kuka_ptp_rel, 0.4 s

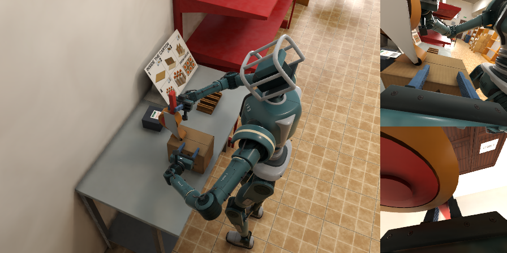R joints 53 17 -65 91 8 30 -122, 456 135 1234, 4 87 50, -100 3 4, 22. L joints 63 77 -95 108 -10 56 -116, 348 185 1040, -3 -98 -17, -100 3 0, 66. Torso joints 484. Base. Camera -48 1089 2432, 25 -58 -78, -92 -39 -1

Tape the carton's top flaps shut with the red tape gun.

R: PTP_REL {A1 -1.14, A2 1.49, A3 -0.82, A4 5.39, A5 1.24, A6 -2.77, A7 -3.92}
R: GRIP(0.0)
L: PTP_REL {A1 -0.50, A2 -0.27, A3 -0.11, A4 -0.39, A5 0.13, A6 0.02, A7 -0.65}
